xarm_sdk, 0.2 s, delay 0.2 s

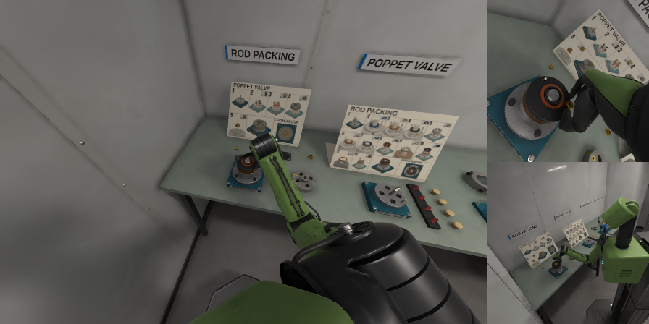R 524 -294 106, 0 -12 -99, 94 -34 4, 15, tips 16 26 106, 17 68 108, 6 44 74, -10 40 66. Base. Head -26 49. Camera 120 -34 638, 59 -29 -75, -44 -90 0
arm.set_servo_cartesian([523.6, -293.5, 105.9, 177.7, 6.7, 69.6])
arm.set_gripper_position(135)
arm.move_thumb(16.4, 25.8, 106.2)
arm.move_index(17.3, 68.4, 107.9)
arm.move_middle(6.3, 43.6, 73.9)
arm.move_ring(-9.8, 40.2, 65.9)
base.move(0.0, 0.0, 0.0)
head.move(-25.9, 48.7)

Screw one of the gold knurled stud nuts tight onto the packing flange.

arm.set_servo_cartesian([522.2, -294.8, 106.3, 177.8, 7.2, 69.7])
arm.set_gripper_position(70)
arm.move_thumb(17.4, 30.8, 106.2)
arm.move_index(17.3, 63.4, 107.9)
arm.move_middle(6.3, 43.7, 74.0)
base.move(-0.3, 0.0, 0.0)
